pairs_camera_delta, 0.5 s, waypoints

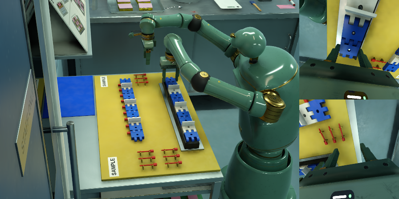R -16 -217 2073, -3 84 55, -16 -55 82, 67. L 106 -106 1990, -3 83 56, -99 5 -13, 54. Base. Camera 1083, 4 -83 -56

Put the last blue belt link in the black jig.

R: position x=+5 y=+46 z=-50 rotation rx=+0.0 ry=+0.0 rz=-0.1 grip=-46 | L: position x=+0 y=+1 z=+1 rotation rx=-0.2 ry=+0.0 rz=+0.0 grip=-12
